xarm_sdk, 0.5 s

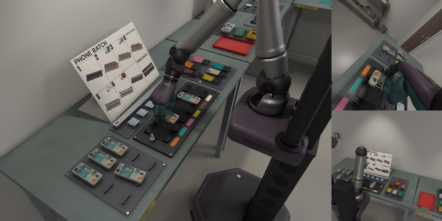R 379 207 75, 0 1 -100, 2 100 1, 40, tips 15 18 124, 24 73 126, 6 73 125, -10 43 56, -22 42 51. Camera 5 819 737, 39 -64 -67, -85 -52 0
arm.set_servo_cartesian([379.1, 206.6, 75.1, 179.7, 0.0, 178.8])
arm.set_gripper_position(351)
arm.move_thumb(14.8, 18.5, 124.3)
arm.move_index(23.8, 72.9, 125.6)
arm.move_middle(6.1, 73.3, 125.4)
arm.move_ring(-9.7, 42.5, 55.9)
arm.move_little(-22.1, 42.2, 50.7)

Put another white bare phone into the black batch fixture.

arm.set_servo_cartesian([384.9, 88.6, 75.8, 180.2, -0.2, 179.6])
arm.set_gripper_position(222)
arm.move_thumb(17.0, 39.0, 119.8)
arm.move_index(22.6, 61.3, 123.3)
arm.move_middle(5.5, 63.7, 123.0)
arm.move_ring(-9.9, 42.0, 56.5)
arm.move_little(-21.6, 41.8, 50.9)
